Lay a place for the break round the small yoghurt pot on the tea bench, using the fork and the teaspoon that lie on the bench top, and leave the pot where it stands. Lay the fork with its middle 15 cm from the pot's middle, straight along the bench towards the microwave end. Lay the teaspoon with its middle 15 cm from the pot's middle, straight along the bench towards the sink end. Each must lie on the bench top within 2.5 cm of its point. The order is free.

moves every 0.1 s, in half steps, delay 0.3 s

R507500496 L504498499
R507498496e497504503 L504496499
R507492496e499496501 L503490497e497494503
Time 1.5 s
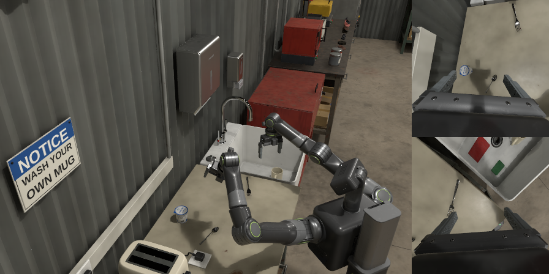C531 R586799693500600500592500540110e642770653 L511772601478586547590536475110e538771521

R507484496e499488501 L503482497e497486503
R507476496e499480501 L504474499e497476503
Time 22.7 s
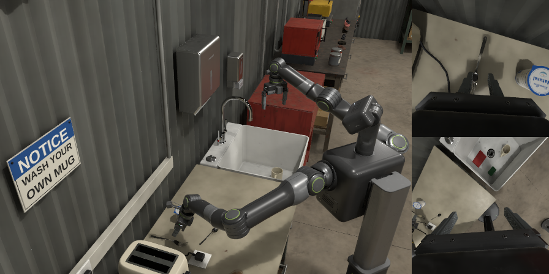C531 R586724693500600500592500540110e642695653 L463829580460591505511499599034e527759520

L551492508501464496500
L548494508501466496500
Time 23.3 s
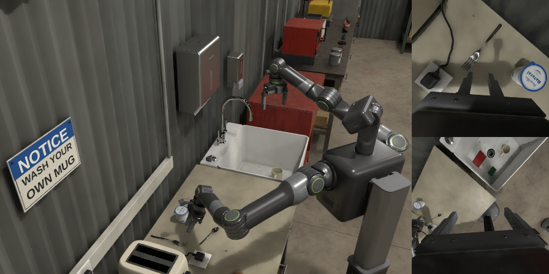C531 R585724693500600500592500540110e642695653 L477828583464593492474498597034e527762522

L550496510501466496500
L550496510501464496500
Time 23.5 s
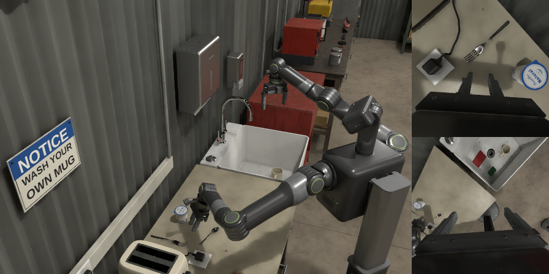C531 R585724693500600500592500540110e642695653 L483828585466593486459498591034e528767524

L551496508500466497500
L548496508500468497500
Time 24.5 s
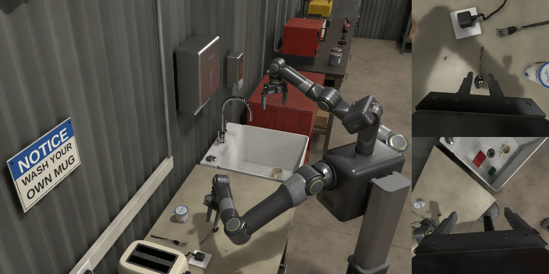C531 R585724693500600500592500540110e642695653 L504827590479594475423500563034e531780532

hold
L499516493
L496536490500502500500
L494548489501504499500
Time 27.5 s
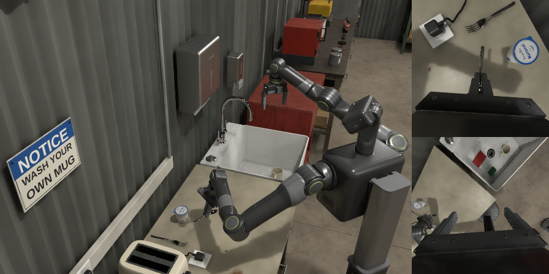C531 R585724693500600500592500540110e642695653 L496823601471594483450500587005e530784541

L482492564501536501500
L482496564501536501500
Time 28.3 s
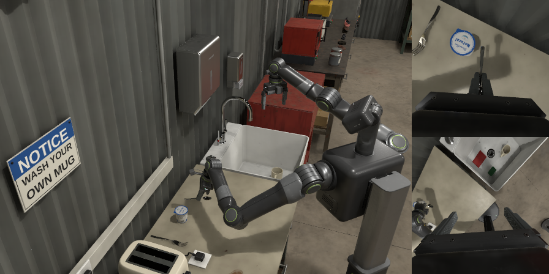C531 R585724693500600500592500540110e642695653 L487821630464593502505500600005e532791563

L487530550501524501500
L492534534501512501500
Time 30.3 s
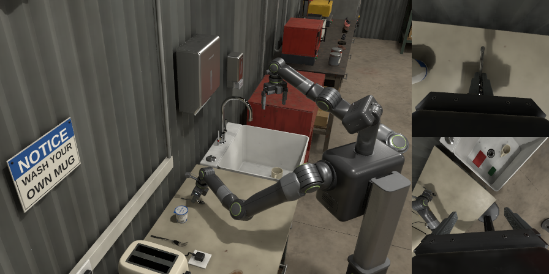C531 R585724693500600500592500540110e642695653 L480843649465593513536500593006e540797581

hold
hold
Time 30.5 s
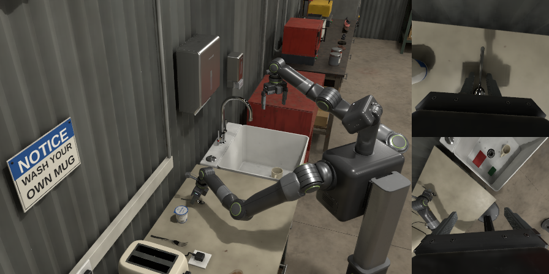C531 R585724693500600500592500540110e642695653 L480843649465593513536500593034e540797581

hold
L508472494
L516444493
L527426490
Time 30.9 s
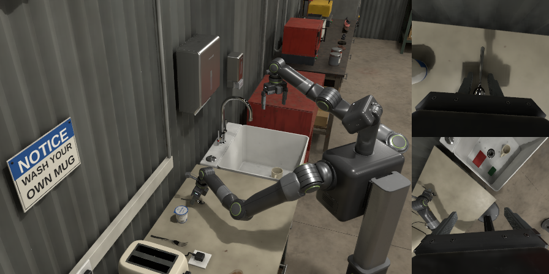C531 R585724693500600500592500540110e642695653 L480843649465593513536500593034e539797581

L538422484
L542424483
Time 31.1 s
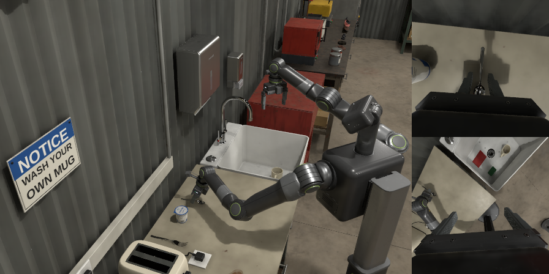C531 R585724693500600500592500540110e642695653 L481839649465593513536500593034e539797580

L542430483
L537444486
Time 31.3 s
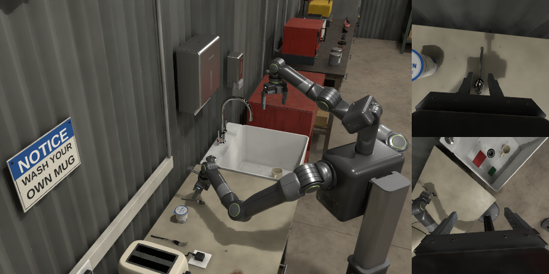C531 R585724693500600500592500540110e642695653 L484831648465593513536500593034e537796578

L528458489
L518474493
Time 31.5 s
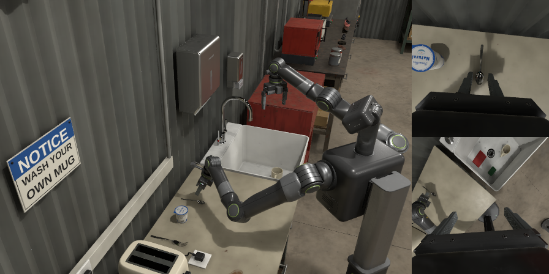C531 R585724693500600500592500540110e642695653 L488823646465593514536500593034e536795575

hold
hold
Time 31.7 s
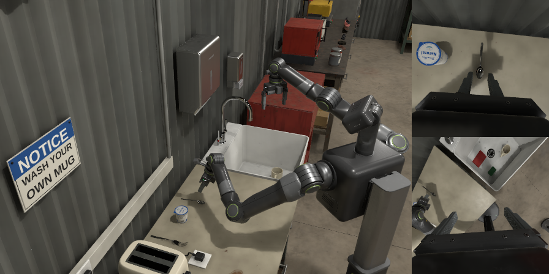C531 R585724693500600500592500540110e642695653 L492818645465593513536500593034e535794573

hold
hold
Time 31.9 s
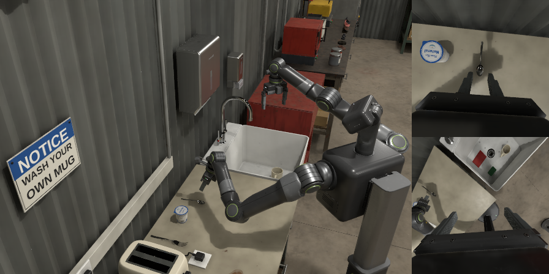C531 R585724693500600500592500540110e642695653 L493816644465593513536500593034e534793573

hold
hold
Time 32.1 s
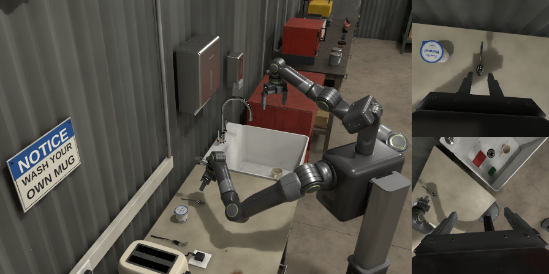C531 R585724693500600500592500540110e642695653 L493816644465593513536500593034e534793573

hold
hold
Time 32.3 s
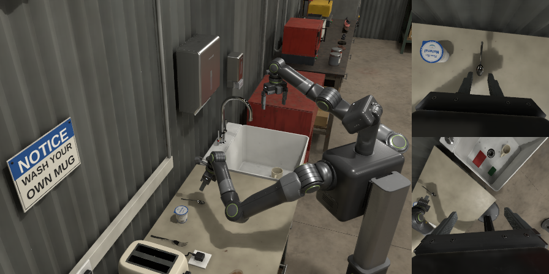C531 R585724693500600500592500540110e642695653 L493816644465593513536500593034e534793573

hold
hold
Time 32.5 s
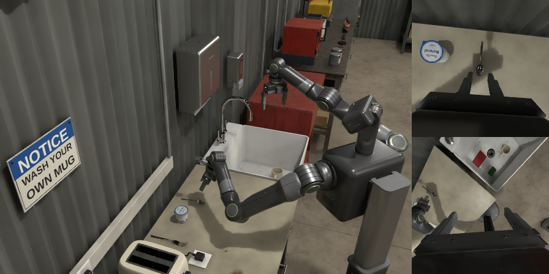C531 R585724693500600500592500540110e642695653 L493816644465593513536500593034e534793573

hold
hold
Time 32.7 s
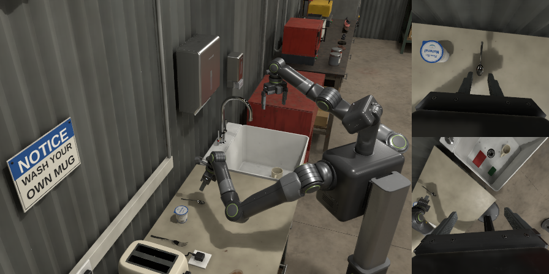C531 R585724693500600500592500540110e642695653 L493816644465593513536500593034e534793573

done
